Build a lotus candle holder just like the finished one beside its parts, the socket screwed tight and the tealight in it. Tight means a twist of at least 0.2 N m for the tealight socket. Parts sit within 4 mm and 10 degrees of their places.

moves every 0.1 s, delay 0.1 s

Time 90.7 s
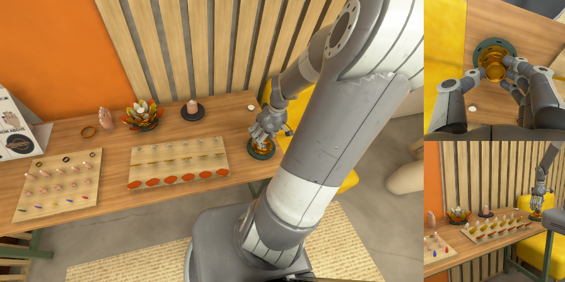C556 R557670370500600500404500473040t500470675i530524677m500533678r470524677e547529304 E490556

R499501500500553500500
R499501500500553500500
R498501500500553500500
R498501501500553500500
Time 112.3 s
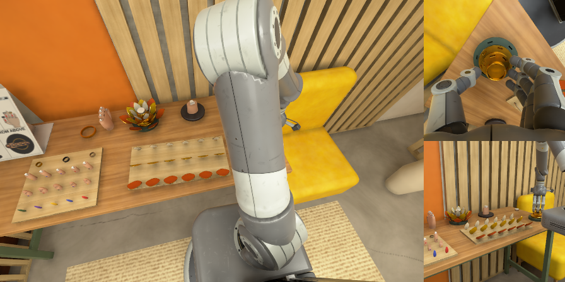C556 R556667370500600500439500421055t500460675i530539678m500539678r470539678e507536312 E490556

R500475502500498500500t500509498i500494499m500494499r500494499e486498487
R499479513500490500500t500499501i500498500m500498500r500498500e495499494
R498488529499478500500e505502508
R498497543499469500500
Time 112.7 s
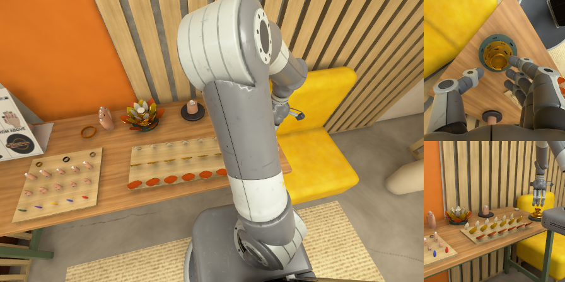C556 R556658376500600500454500411048t500464675i530536678m500535678r470535678e504536312 E490556

R497503550500464500500
R496505551501461500500
R496506552501461500500t500499500
R497507553501462500500
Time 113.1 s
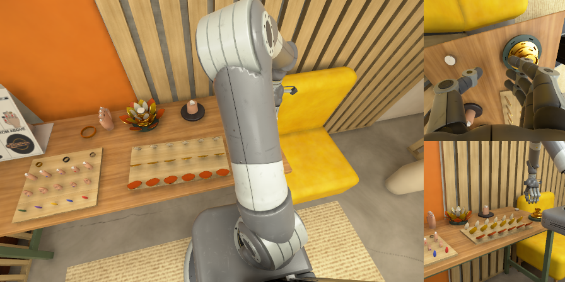C556 R554659398500600499510499400050t500463676i530536678m500536678r470536678e509543325 E490556

R496508553501462501500
R496508552501461501500
R497509551501462500500
R497511545502467500500
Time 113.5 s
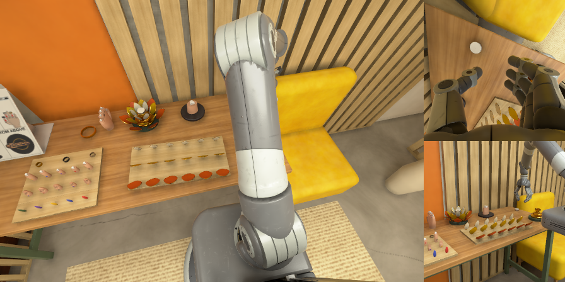C556 R552662422500600499564499423050t500462676i530536678m500536678r470536678e516554340 E490556

R497514535502474501500
R498515522501483501500
R500516509501493500500
R500512502
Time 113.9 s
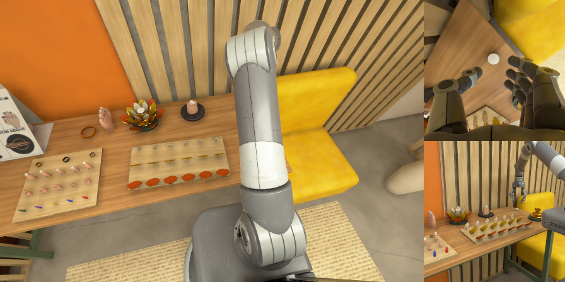C556 R551669432500600499582499443050t500462676i530536678m500536678r470536678e520563347 E490556

hold
R500501500501500500500
hold
hold
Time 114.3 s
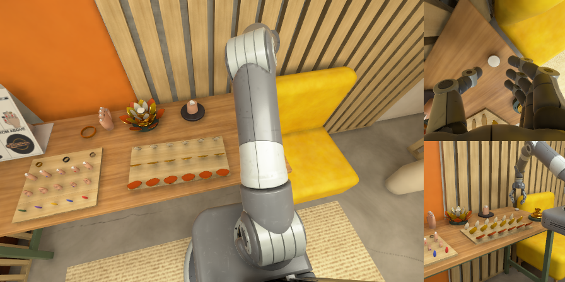C556 R552670432500600500582500443050t500462676i530536678m500536678r470536678e520563347 E490556

R499514501
R499526502
R499532501
R500530501
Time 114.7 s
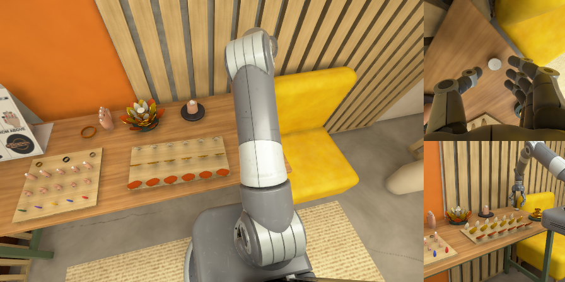C556 R551679432500600500582500443050t500462676i530536678m500536678r470536678e520567349 E490556

R500523500
R500516500
R500509500
hold
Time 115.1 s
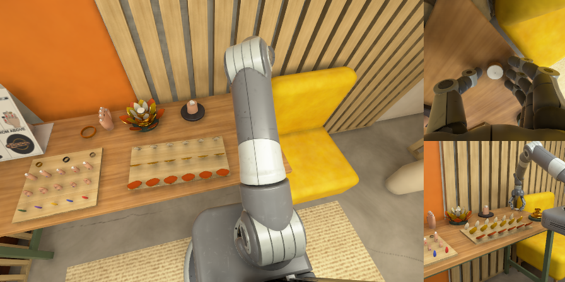C556 R551686433500600500582500443050t500462676i530536678m500536678r470536678e520571352 E490556

hold
Rt500505500i500496500m500496500r500496500
Rt500512500i500489500m500488500r500488500
Rt500512500i500489500
Rt500503499i500499500m500499500r500499500
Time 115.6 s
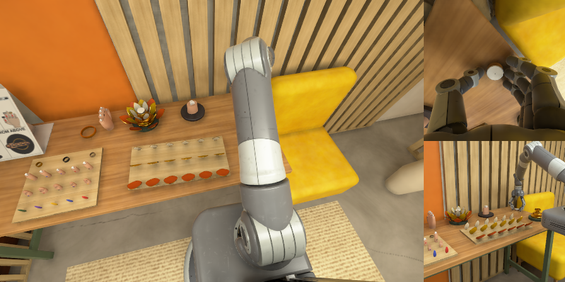C556 R551686433500600500582500443034t500470676i530528678m500527678r470527678e520570352 E490556

Rt500505498i500499499m500498499r500499499
Rt500508497i500498499m500496498r500498499
Rt500509497i500495499m500494498
Rr500496499
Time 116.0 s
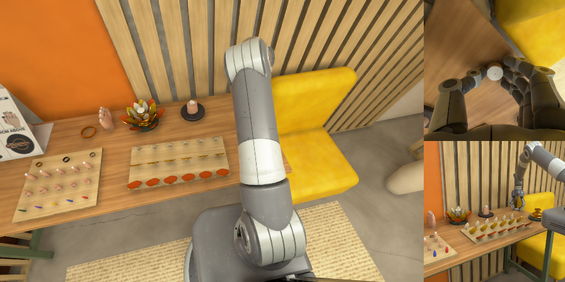C556 R551686433500600500582500443032t500473675i530526677m500529678r470525677e520570352 E490556

Rm500492499
Rt500506499
Ri500499500m500491498r500499500
R500499499r500499500
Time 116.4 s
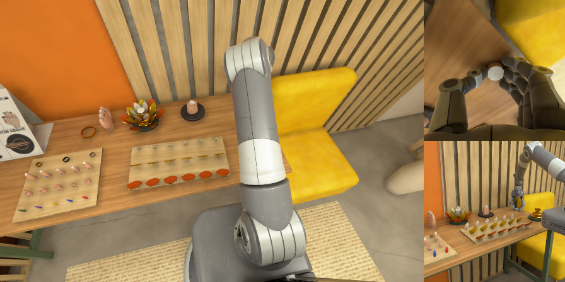C556 R551686433500600500582500443031t500474675i530524677m500529679r470523676e520570352 E490556

R500491499i500498500m500490498
R500482495t500506498r500499500
R501476481r500499500
R502474466
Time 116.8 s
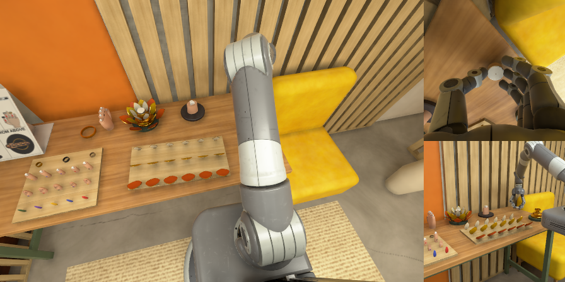C556 R551679429500600500582500443031t500474675i530522677m500529679r470522676e519564347 E490556

R504474455
R504475449
R504477447499499500500
R504478446
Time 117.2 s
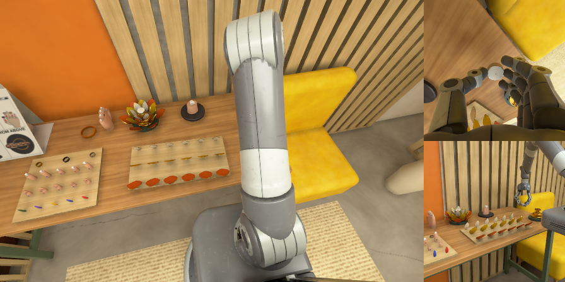C556 R553667407500600501583501444031t500474675i530522677m500529679r470522676e519546331 E490556

R504480445
R504483444
R504487444
R504493447
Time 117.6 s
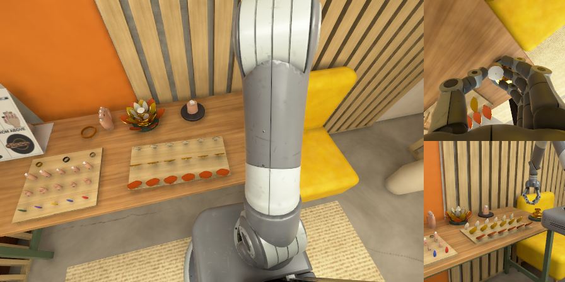C556 R555659383500600501583501444031t500474675i530522677m500529679r470522676e522532311 E490556

R503503458
R502511472
R501515486t500506499m500489497r500499500
R501514496
